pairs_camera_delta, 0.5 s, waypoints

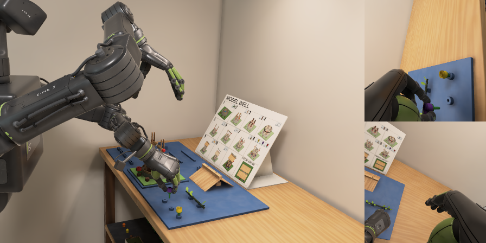R -69 -73 1051, -4 96 26, 99 0 16, 96, tips 15 -12 123, 21 106 124, 4 106 125, -13 107 122, -28 104 102. L -38 212 1216, 17 78 60, -92 -10 38, 6, tips 15 -30 124, 16 -59 126, 6 -44 67, -10 -41 59, -22 -40 54. Base. Camera 601, 4 -96 -26

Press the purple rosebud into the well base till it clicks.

R: position x=+0 y=+0 z=+1 rotation rx=-0.1 ry=+0.0 rz=+0.0 thumb thumb_x=+0 thumb_y=+0 thumb_z=+0 | L: position x=-66 y=-43 z=+123 rotation rx=+0.0 ry=+0.2 rz=-0.7 grip=-6 thumb thumb_x=+1 thumb_y=-6 thumb_z=-2 index index_x=+0 index_y=+5 index_z=-1 middle middle_x=+0 middle_y=+0 middle_z=+0 ring ring_x=+0 ring_y=+0 ring_z=+0 little little_x=+0 little_y=+1 little_z=+1 | base forward=+0 left=+0 turn_left=+0.0
